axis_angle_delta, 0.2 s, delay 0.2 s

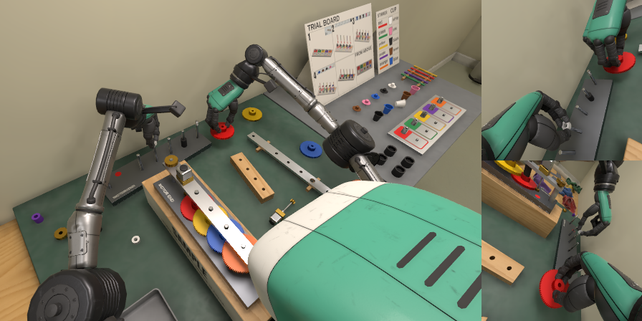R 685 -183 78, 0 0 -100, 14 99 0, 16, tips 15 30 124, 23 62 126, 6 61 126, -10 43 56, -22 42 50. L 722 22 104, 0 0 -100, -84 54 0, 8, tips 15 -32 125, 24 -55 124, 6 -54 124, -10 -42 58, -21 -41 52. Base. Camera 201 189 621, 48 -46 -75, -62 -78 8

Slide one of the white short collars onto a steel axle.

right position: 0.0 0.0 0.0; gripper: 0.1; thumb: 0.1 1.0 -0.3; index: 0.0 -0.7 -0.2; middle: 0.0 -0.4 -0.2; ring: 0.0 -0.1 0.0; little: 0.0 0.0 0.0
left position: 0.0 0.0 -0.4; rotation: -0.99 -0.17 0.00 1.4; gripper: 0.0; thumb: -0.1 -0.5 -0.1; index: 0.0 0.1 0.0; middle: 0.0 0.4 -0.2; ring: 0.0 -0.1 -0.1; little: 0.0 0.0 0.0
base: 0.0 0.0 0.0
